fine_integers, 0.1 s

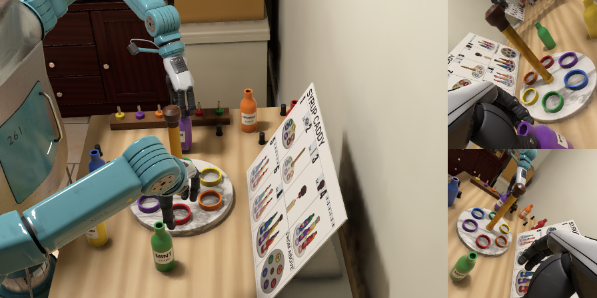R 510 -145 247, 0 0 -100, 11 99 0, 59, tips 15 10 124, 21 84 125, 4 84 125. L 377 297 132, 0 0 -100, -67 74 0, 13, tips 15 -32 124, 24 -60 126, 6 -60 125. Base. Camera 789 -874 1026, -20 74 -64, 97 23 -4
50974,-14541,24667,-1785,-31354,-22,5932,1525,957,12411,2106,8372,12540,406,8406,12509,37722,29710,13217,11326,-29281,-25,1302,1515,-3201,12438,2412,-5972,12596,578,-6034,12540,0,0,0

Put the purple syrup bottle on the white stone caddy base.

50981,-14551,24652,-1784,-31354,-22,5976,1508,1013,12407,2103,8394,12540,408,8388,12514,37725,29699,13242,11319,-29286,-29,0,1810,-5178,11731,2163,-4763,12182,565,-5149,12143,10,1,0
